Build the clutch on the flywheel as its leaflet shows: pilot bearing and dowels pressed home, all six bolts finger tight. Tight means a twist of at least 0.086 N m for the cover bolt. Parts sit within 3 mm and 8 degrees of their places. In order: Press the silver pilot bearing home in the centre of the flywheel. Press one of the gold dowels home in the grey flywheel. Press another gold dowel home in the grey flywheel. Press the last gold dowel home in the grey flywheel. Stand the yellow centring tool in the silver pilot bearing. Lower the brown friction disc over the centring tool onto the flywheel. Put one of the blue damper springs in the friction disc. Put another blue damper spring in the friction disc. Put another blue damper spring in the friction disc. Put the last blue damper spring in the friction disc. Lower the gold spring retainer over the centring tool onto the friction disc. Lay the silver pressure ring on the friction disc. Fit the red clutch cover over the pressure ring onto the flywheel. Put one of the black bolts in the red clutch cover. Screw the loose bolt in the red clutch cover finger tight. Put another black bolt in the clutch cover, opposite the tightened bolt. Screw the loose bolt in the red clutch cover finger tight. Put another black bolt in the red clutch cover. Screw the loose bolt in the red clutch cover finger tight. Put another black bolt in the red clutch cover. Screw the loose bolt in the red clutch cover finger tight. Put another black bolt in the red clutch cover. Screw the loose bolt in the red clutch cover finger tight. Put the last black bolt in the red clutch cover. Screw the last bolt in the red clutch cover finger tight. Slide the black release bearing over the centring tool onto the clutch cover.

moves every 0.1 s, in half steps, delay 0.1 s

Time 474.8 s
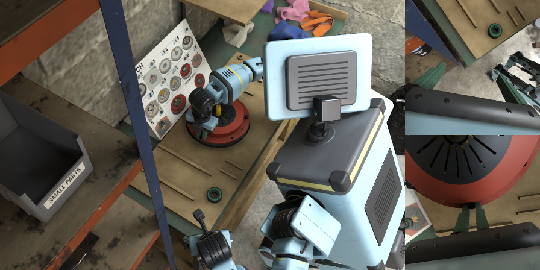C555 R497794453500600500585500447014e562740496 L502773347491588547598499520110e545767269

R500500502500572498500
R500500502500566500500
R502500502500542500500
R504500499500516500514
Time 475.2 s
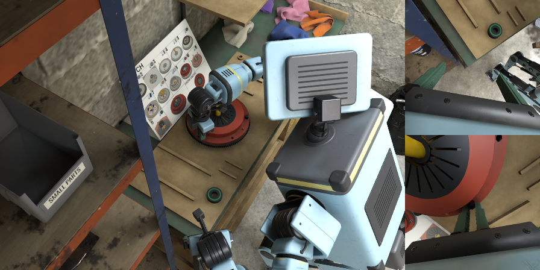C555 R497794454500600500550500413014e562739495 L502773347491588547598499520110e545767269

R504500499500502498507
hold
R500500500500500500500
R500500500500496500500
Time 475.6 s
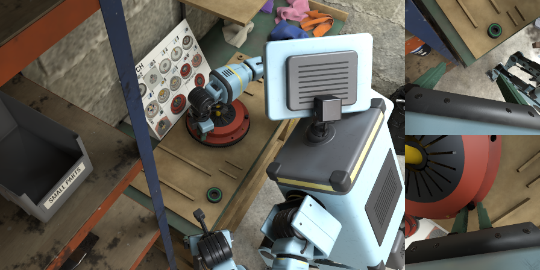C555 R497794454501600500547500412021e562739495 L502773347491588547598499520110e545767269

R500500498500472500500
R502500498500444500500
R502500498500432500500
R504500497500430500500e500502502
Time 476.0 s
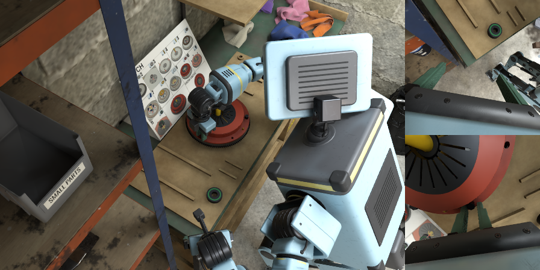C555 R497794453501600500569500428021e562739495 L502773347491588547598499520110e545767269

R505500497500428500500e503500504
R505500497500428500500e500502502
R504500497500430500500e501506504
R502498500500436500500e500504502
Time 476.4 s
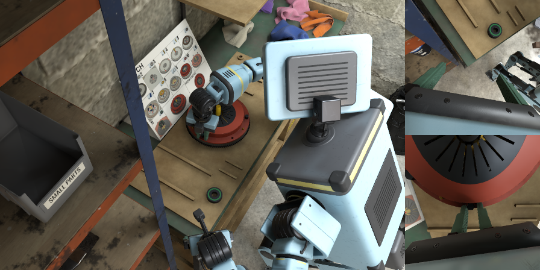C555 R498795452500600501596500473021e562740496 L502773347491588547598499520110e544767269

R502502502500462500500
R502504502500486500500
hold
hold
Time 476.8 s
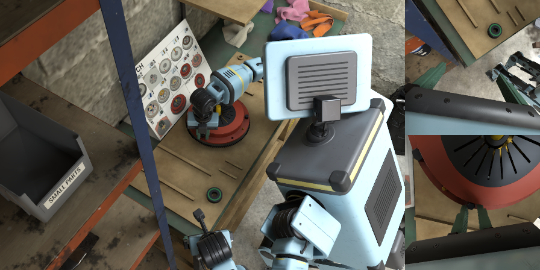C555 R499794452500600501600500497021e562741496 L502773347491588547598499520110e544767269

R500500500500502500479
hold
hold
hold
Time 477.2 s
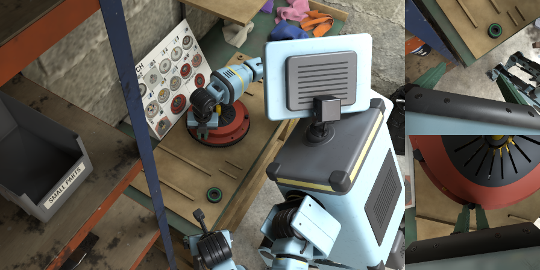C555 R498794452500600500600500497014e562741496 L502773347491588547598499520110e544767269

R500500500500504498500
R500500498500528498500
R498500498500556500500
R496500501500568500500
R496500501500572500500
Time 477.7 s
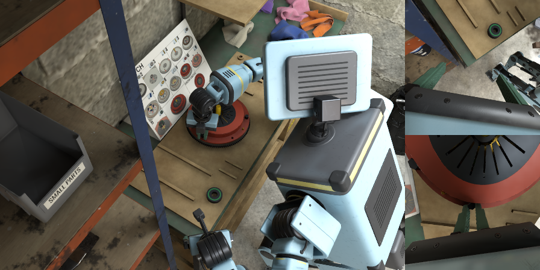C555 R498794453500600500597500476014e562740496 L502773347491588547598499520110e544767269

R498500500500574500500
R498500500500572500500
R498500500500570500500
R500500502500564500500
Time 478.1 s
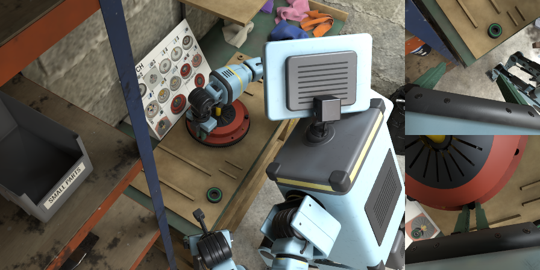C555 R497794453500600500572500430014e562739495 L502773347491588547598499520110e544767269

R502500500500540500500
hold
R504500497500502500500
hold
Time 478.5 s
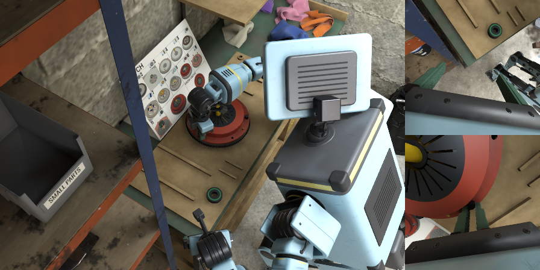C555 R497795454500600500547500412014e562739495 L502773347491588547598499520110e544767269

hold
R504500497500498500514
R504500497500498498507
hold
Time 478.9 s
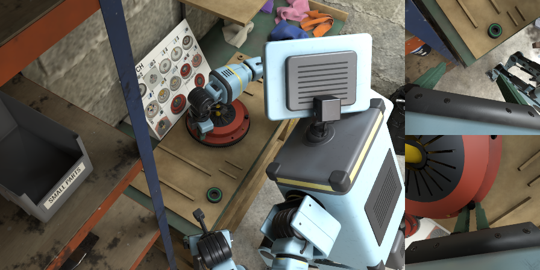C555 R497795454500600500547500412020e562739495 L502773347491588547598499520110e544767269

R498500500500500500500
R498500500500496500500
R502498500500472500500e502492500
R504498497500444500500
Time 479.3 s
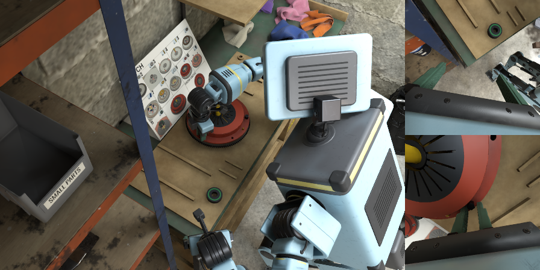C555 R497795453501600500548500412021e562739495 L502773347491588547598499520110e545767269

R504498497500430500500
R504502497500428500500
R502500500500428500500
R504500499500430500500
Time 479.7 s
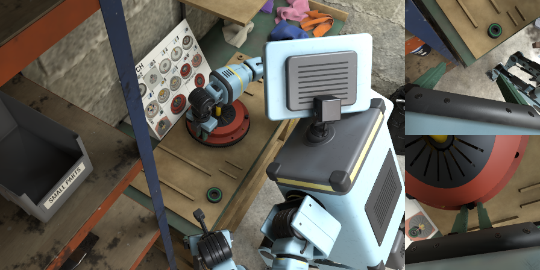C555 R498794453500600501582500443021e562739495 L502773347491588547598499520110e545767269

R504500499498430500500
R504500499500436500500
R502500502500460500500
R502500500
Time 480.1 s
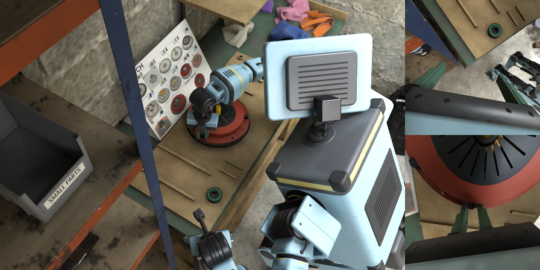C555 R498794453500600501600500494021e562741496 L502773347491588547598499520110e545767269

hold
hold
R500500500500500500479
hold
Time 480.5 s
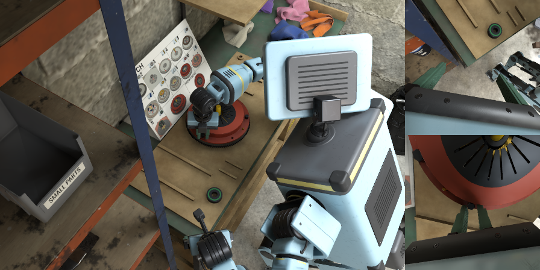C555 R499794453500600500600500497020e562741496 L502773347491588547598499520110e545767269

hold
hold
R502500500500506500500
R500500500500530500500
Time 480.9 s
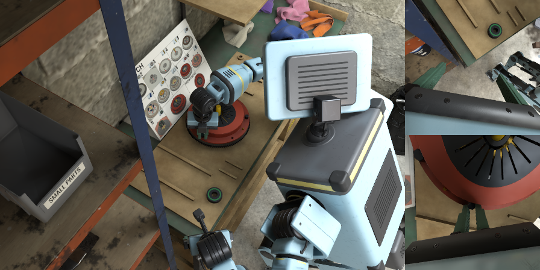C555 R498794453500600500600500497014e562741496 L502773347491588547598499520110e545767269

R498500500500556498500
R496500501500570498500
R498500500500572500500
R498500500500572500500
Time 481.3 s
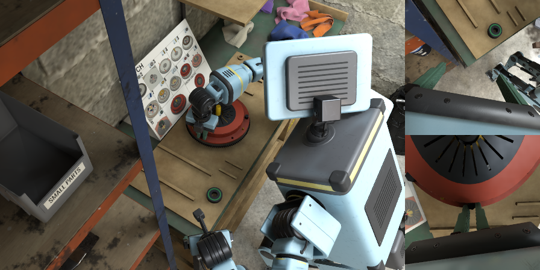C555 R497794453500600500588500452014e562740496 L502773347491588547598499520110e545767269

R498500502500572500500e502488498
R498500502500572500500e501484496
R500500502500564498500e499492496
R500500500500540498500e500500498
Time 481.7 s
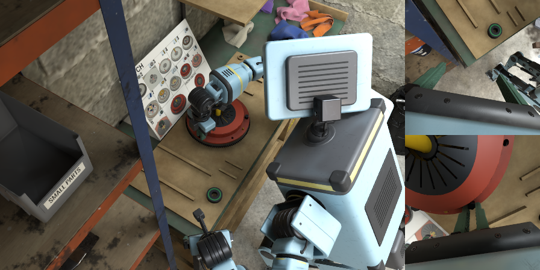C555 R497794454500600500557500418014e562738495 L502773347491588547598499520110e545767269

R502500500500516500515e500498500
R502500500500502500507
hold
hold
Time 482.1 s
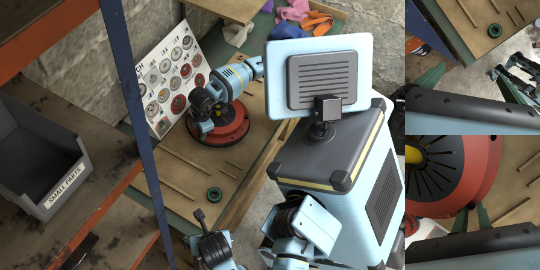C555 R497794454500600500547500412021e562738495 L502773347491588547598499520110e545766269

R500500498500496500500
R502500498500472500500
R502500498500444500500
R502500498500430500500
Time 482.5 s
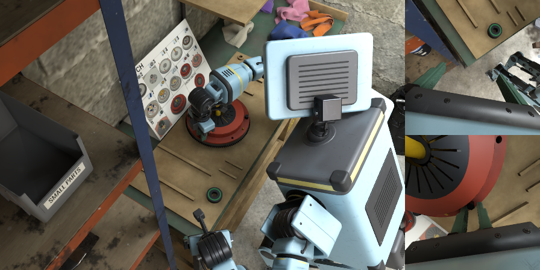C555 R497794453500600500559500419021e562738495 L502773347491588547598499520110e545766269

R504500497500428500500
R504500497500430500500
R504500497500428500500
R504498499500430500500
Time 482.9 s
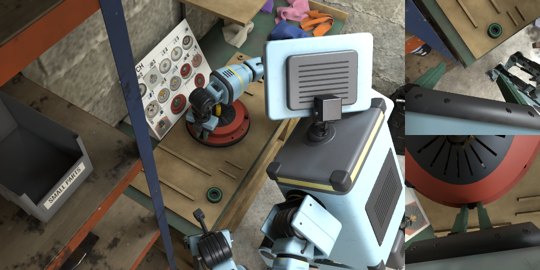C555 R498794453500600500592500460021e562740496 L502773347491588547598499520110e545766269

R504498501500436500500
R502500502500460500500
hold
hold
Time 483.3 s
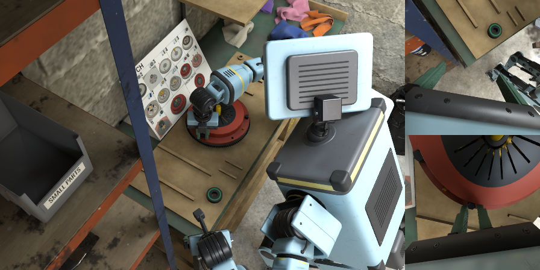C555 R498794453500600500600500497021e562741496 L502773347491588547598499520110e545766269

hold
R500500500500500500479
hold
hold
hold
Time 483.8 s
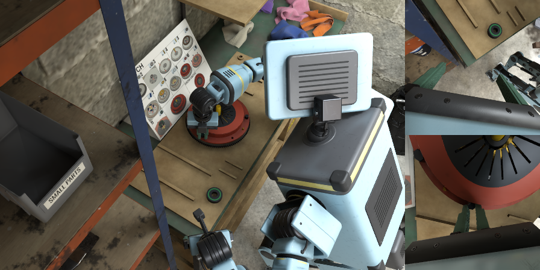C555 R498794453500600500600500497014e562741496 L502773347491588547598499520110e545766269

R500500498500516500500
R498500498500544500500
R498500498500564500500
R498500500500570500500e499486494
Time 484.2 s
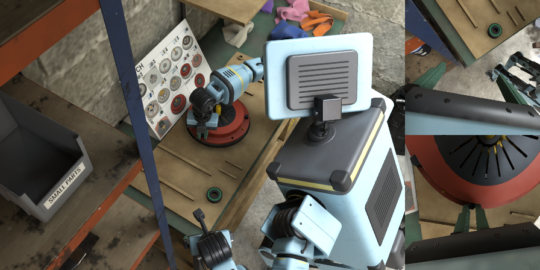C555 R498794453500600500598500482014e562741496 L502773347491588547598499520110e545766269

R498500500500572500500
R498500500500572500500
R498500502500570500500
R498500502500570500500
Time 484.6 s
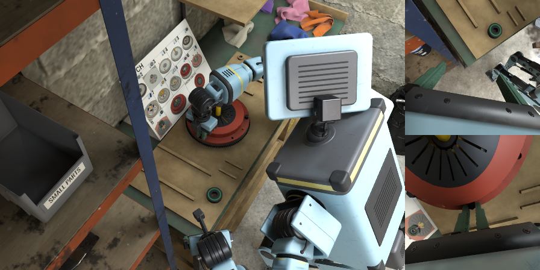C555 R497794453500600500576500435014e562739495 L502773347491588547598499520110e545767269

R500500502500554498500
R500500500500526500500
R502500500500506500514
R502500500500500500507
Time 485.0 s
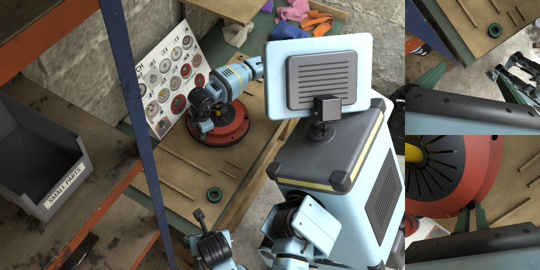C555 R497794454500600500547500412014e562738495 L502773347491588547598499520110e545767269

hold
R500500500500500500500
R500500500500484500500
R502500498500456500500
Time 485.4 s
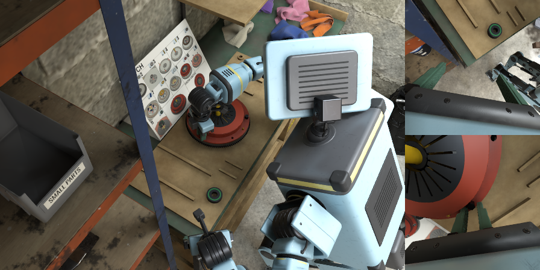C555 R497794454500600500547500412021e562738495 L502773347491588547598499520110e545767269

R502500498500436500500
R504500497500430500500
R504500497500428500500
R504500497500428500500
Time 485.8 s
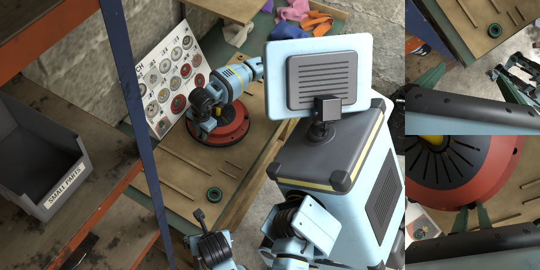C555 R497794453500600500578500438021e562739496 L502773347491588547598499520110e545767269

R504500497500430500500
R504500499500432500500
R504500499500448500500
R502500500500474500500
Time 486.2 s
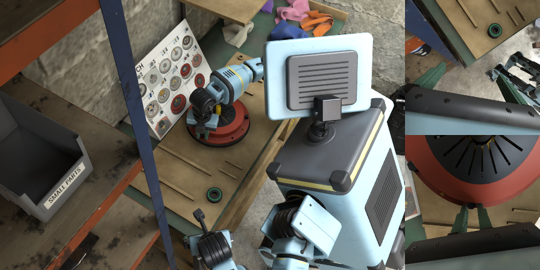C555 R498794452500600500599500485021e562741496 L502773347491588547598499520110e545767269

hold
hold
R500500500500500498479
hold
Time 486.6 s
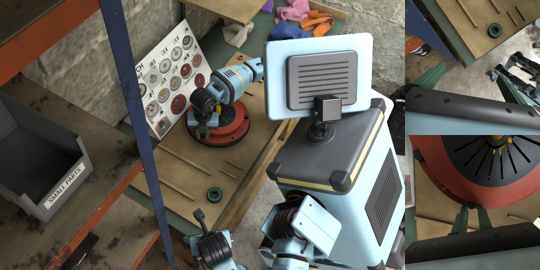C555 R498794452500600500600500497021e562741497 L502773347491588547598499520110e545767269

R500502500500500500500
hold
R500502500500506500500
R500502500500530500500
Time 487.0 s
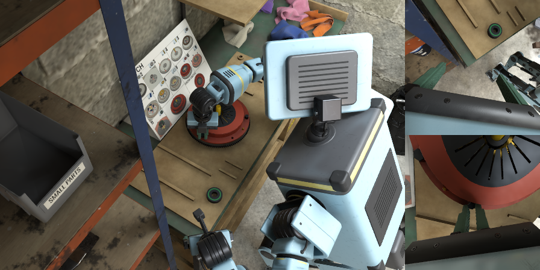C555 R498794452500600500600500497014e562741496 L502773347491588547598499520110e545767269

R498502500500556500500e499490496
R498502500500568500500e499486494
R496502501500572500500
R498502500500572500500
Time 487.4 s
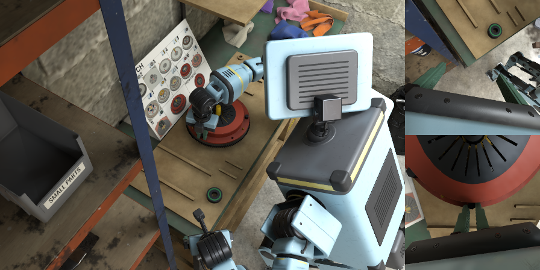C555 R498794453500600500593500464014e562740496 L502773347491588547598499520110e545766269

R498502502500572500500
R498502502500570498500
R500502502500564498500
R500502502500542500500
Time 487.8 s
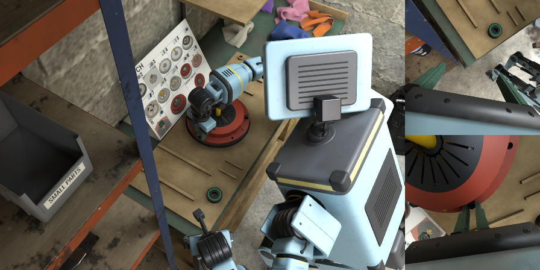C555 R497794453500600500563500422014e562739495 L502773347491588547598499520110e545767269

hold
hold
hold
R502502500500500500515
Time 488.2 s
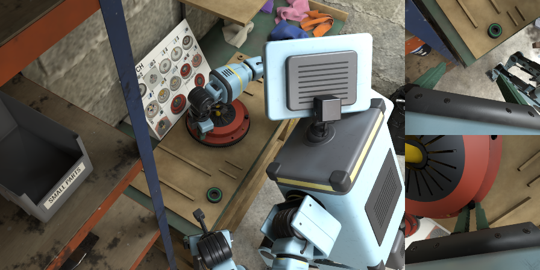C555 R497794454500600500547500412014e562738495 L502773347491588547598499520110e545767269

R502502500500500500507
hold
hold
R500498498500484500500
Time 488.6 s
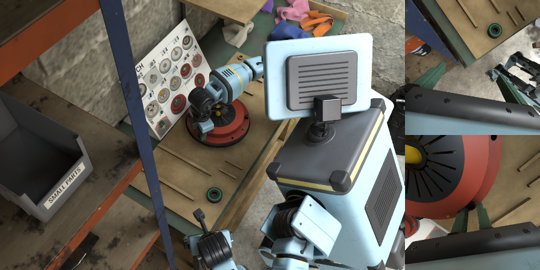C555 R497795454500600500547500412021e562738495 L502773347491588547598499520110e545767269

R501498496500456500500
R503500495500436500500
R504500497500430500500
R504500499500428500500
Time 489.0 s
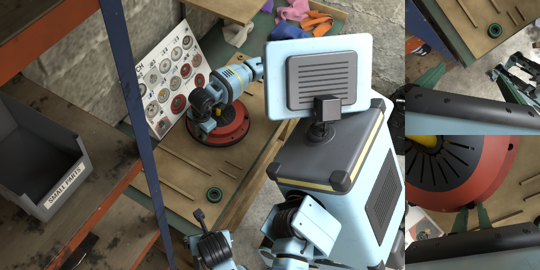C555 R497794453500600500574500433021e562739495 L502773347491588547598499520110e545767269

R504500497500428500500
R504500499500428500500
R504500499500430500500
R504500499500448500500
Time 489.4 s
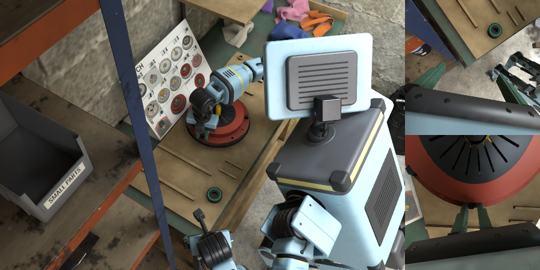C555 R498794452500600500598500479021e562741496 L502773347491588547598499520110e545767269

R502500500500474500500
hold
hold
R500500500500500500479
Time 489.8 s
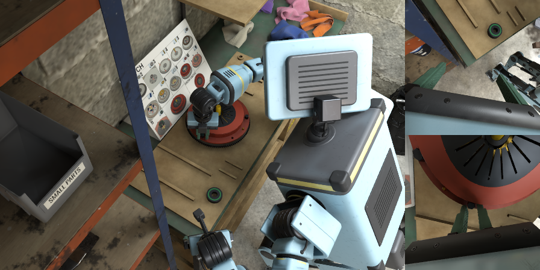C555 R499794452500600500600500497021e562742497 L502773347491588547598499520110e545767269

hold
hold
hold
R500500500500506500500
R500500500500530500500e499490496
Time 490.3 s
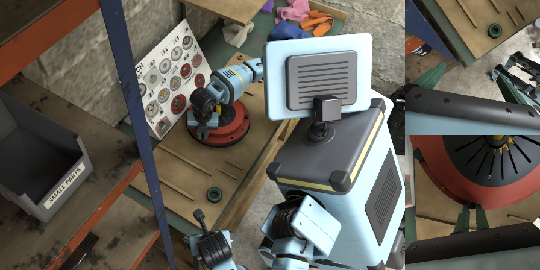C555 R498794452500600500600500497014e562742497 L502773347491588547598499520110e545767269

R498500500500556498500
R498500500500570498500
R498500502500572500500
R498500502500572500500
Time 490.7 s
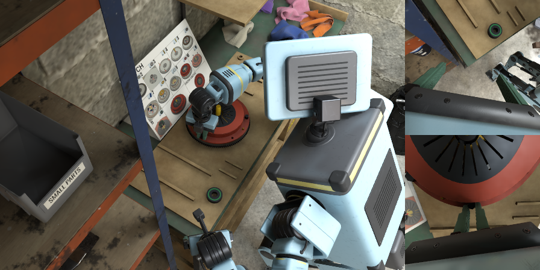C555 R498794453500600500591500458014e562740496 L502773347491588547598499520110e545767269

R498500502500574498500
R498500502500572498500
R498500502500564500500
R500500502500540500500
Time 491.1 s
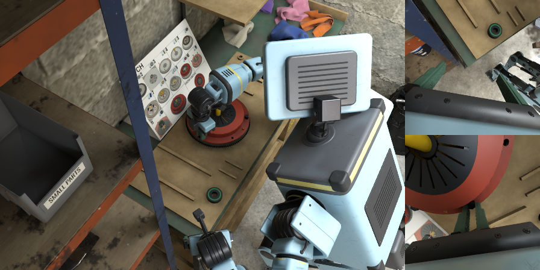C555 R497794453500600500557500418014e562739495 L502773347491588547598499520110e545767269

R502498500500516500514
R502498500500504500507
hold
R500500500
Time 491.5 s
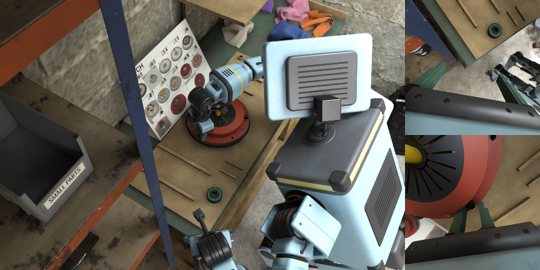C555 R497794454500600500547500412021e562739495 L502773347491588547598499520110e545767269

R500502500500494500500
R500502498500470500500
R502500498500444500500
R504500497502432500500
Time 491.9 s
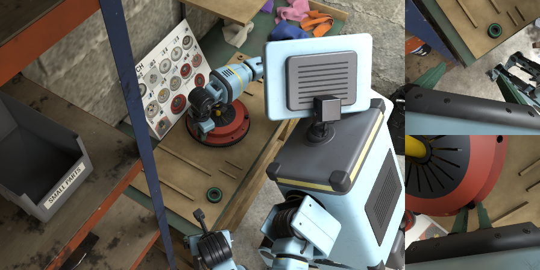C555 R497794453500600500559500420021e562739495 L502773347491588547598499520110e545767269

R504500497500430500500
R503500495500428500500e500500500
R504502497500428500500
R506500499500430500500
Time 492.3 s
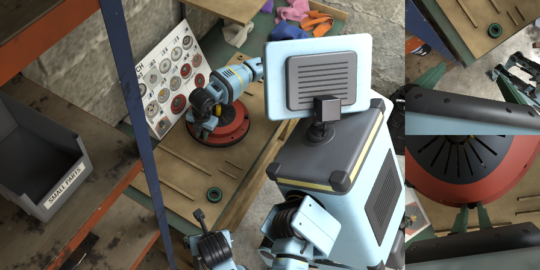C555 R498794453500600500592500460021e562740496 L502773347491588547598499520110e545767269

R504500501500436500500
R502500502500460500500
hold
hold
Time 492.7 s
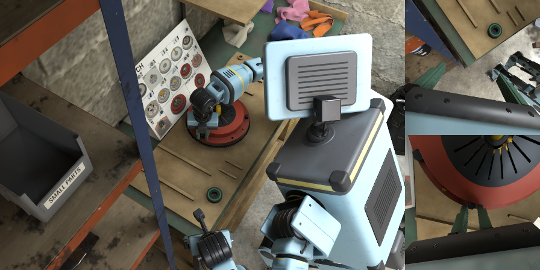C555 R498794452500600500600500497021e562741496 L502773347491588547598499520110e544767269

hold
R500500500500500500479
hold
hold
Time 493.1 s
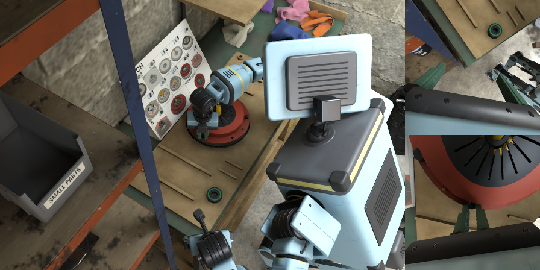C555 R498794452500600500600500497014e562741496 L502773347491588547598499520110e544767269

hold
R500500500500516500500
R498500500500544500500
R498500500500564500500
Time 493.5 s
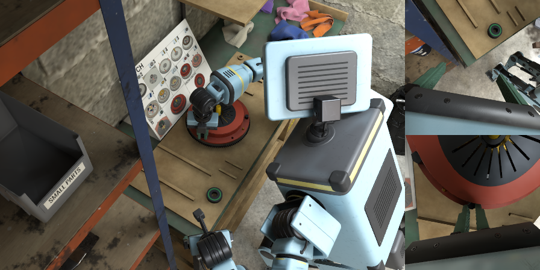C555 R498794452500600500599500488014e562741496 L502773347491588547598499520110e544767269

R496500501500572500500
R496500503500572498500
R498500502500572498500
R499498504500572500500e502486498
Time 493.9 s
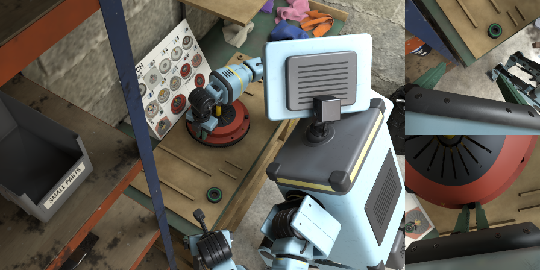C555 R497794453500600500580500440014e562740496 L502773347491588547598499520110e544767269

R499498504500568500500
R498498502500552500500
R500498502500526500500
R502498500500506500514
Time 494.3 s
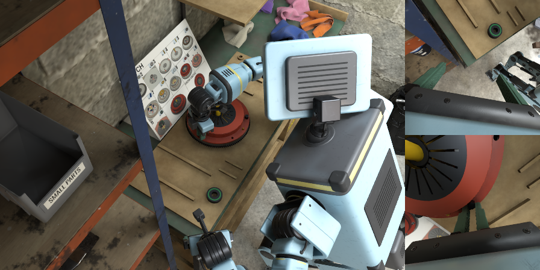C555 R497794454500600500548500412014e562738495 L502773347491588547598499520110e544767269

R502498500500500500507
hold
hold
R500502500500484500500
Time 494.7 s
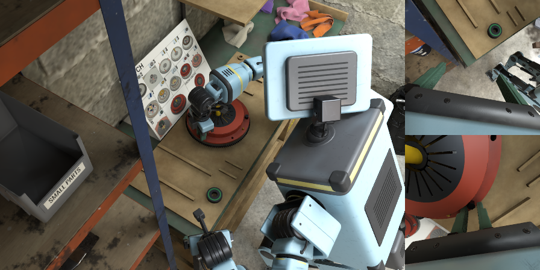C555 R497794454500600500547500412021e562738495 L502773347491588547598499520110e544767269

R502502498500456500500
R502500498500436500500
R504500497500430500500
R504500497502428500500
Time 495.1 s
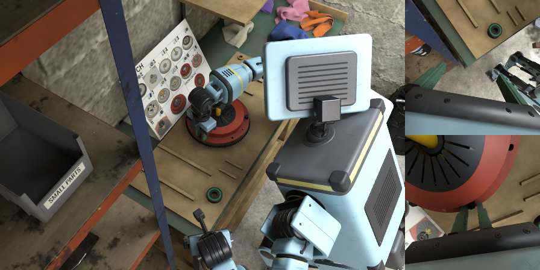C555 R497794453500600500578500438021e562740496 L502773347491588547598499520110e544767269

R504500497500428500500
R504500497500430500500
R504502499500432500500
R504502499500446500500
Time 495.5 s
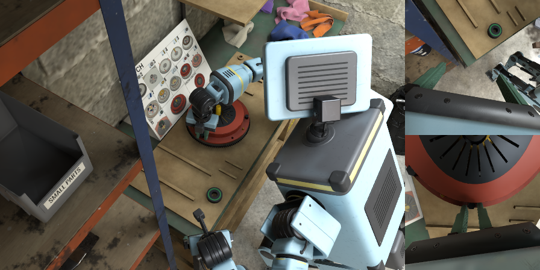C555 R498794452500600500598500479021e562741496 L502773347491588547598499520110e544767269

R502500500500474500500
hold
hold
R500500500500500500479
